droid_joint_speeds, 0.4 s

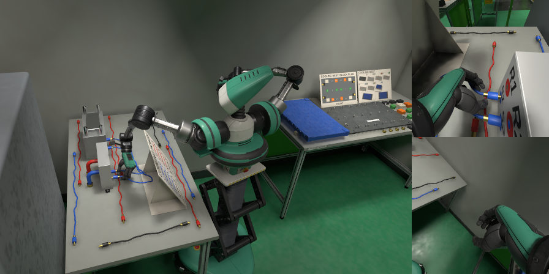R joints -1 131 26 128 103 -55 58, 415 -201 1204, 0 0 -100, 100 0 0, 28, tips 15 25 124, 21 68 125, 4 68 126, -12 69 122, -28 71 109. L joints -52 131 4 88 -65 76 35, 322 540 906, 2 49 -87, 96 22 15, 25, tips 14 -27 124, 24 -66 125, 6 -67 125, -10 -41 63, -22 -40 57. Torso joints 321. Base. Camera -980 947 2093, 66 -50 -56, -56 -83 8

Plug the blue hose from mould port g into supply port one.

[0.00, 0.00, 0.00, 0.00, 0.00, 0.00, 0.00, 0.71, 0.000, 0.000, 0.000, 0.000, 0.000, 0.000, 0.000, 0.000, 0.000, 0.000, 0.000, 0.000, 0.000, 0.000, 0.000, 0.00, 0.00, 0.00, 0.00, 0.00, 0.00, 0.00, 0.85, 0.002, -0.013, 0.002, 0.000, 0.010, 0.000, 0.000, 0.013, 0.000, 0.000, 0.003, 0.004, -0.001, 0.000, 0.005, 0.000, 0.000, 0.000, 0.000]
